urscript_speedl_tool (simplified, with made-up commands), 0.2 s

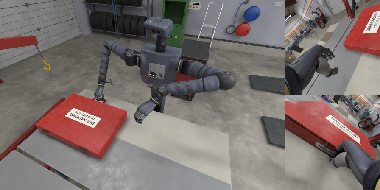R -383 911 924, 7 99 -12, -33 -9 -94, 0, tips 16 42 123, 18 52 126, 5 44 122, -12 55 120, -28 53 109. L -3 664 522, -15 98 -10, 83 18 52, 39, tips 15 -20 124, 21 -74 125, 4 -74 126, -13 -74 122, -27 -77 109. Base. Camera 982, 1 67 74, 100 -1 0

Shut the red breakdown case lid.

right: speedl(in_tool([0.000, 0.000, 0.000, 0.00, 0.00, 0.00]), a=5)
right: rq_move(255)
right: set_thumb([0.000, 0.000, 0.000])
right: set_index([0.000, 0.000, 0.000])
right: set_middle([0.000, 0.000, 0.000])
right: set_ring([0.000, 0.000, 0.000])
right: set_little([-0.005, -0.001, 0.003])
left: speedl(in_tool([0.000, 0.000, 0.000, 0.00, 0.00, 0.00]), a=5)
left: rq_move(150)
left: set_thumb([0.000, 0.000, 0.000])
left: set_index([0.000, 0.000, 0.000])
left: set_middle([0.000, 0.000, 0.000])
left: set_ring([0.000, 0.000, 0.000])
left: set_little([0.000, 0.000, 0.000])
set_base([0.000, 0.000, 0.00])
